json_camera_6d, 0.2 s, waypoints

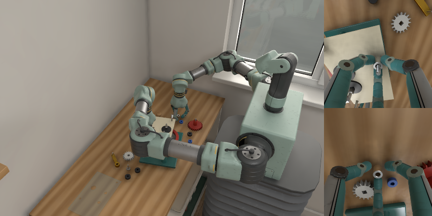R 93 46 1720, 0 77 64, 58 53 -63, 29, tips 0 -23 147, 20 11 146, -20 11 146. L -76 126 1448, 0 76 65, -100 6 -7, 14, tips 0 15 147, 13 -7 146, -13 -8 147. Base. Camera 2039, 0 -77 -64
{"right": {"position": [0.093, 0.046, 1.720], "rotation": [0.818, -0.368, 0.442, 0.575, 0.526, -0.626], "gripper": 0.029, "thumb": [0.000, -0.023, 0.147], "index": [0.020, 0.011, 0.146], "middle": [-0.020, 0.011, 0.146]}, "left": {"position": [-0.076, 0.126, 1.448], "rotation": [0.095, 0.643, -0.760, -0.995, 0.062, -0.073], "gripper": 0.014, "thumb": [0.000, 0.015, 0.147], "index": [0.013, -0.007, 0.146], "middle": [-0.013, -0.008, 0.147]}, "base": [0.000, 0.000, 0.000]}

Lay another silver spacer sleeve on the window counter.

{"right": {"position": [0.091, 0.008, 1.686], "rotation": [0.815, -0.375, 0.442, 0.580, 0.524, -0.624], "gripper": 0.023, "thumb": [0.000, -0.020, 0.146], "index": [0.017, 0.009, 0.145], "middle": [-0.017, 0.010, 0.145]}, "left": {"position": [-0.077, 0.098, 1.424], "rotation": [0.103, 0.642, -0.760, -0.995, 0.067, -0.078], "gripper": 0.000, "thumb": [0.000, 0.009, 0.144], "index": [0.009, -0.005, 0.144], "middle": [-0.007, -0.003, 0.144]}, "base": [0.000, 0.000, 0.001]}
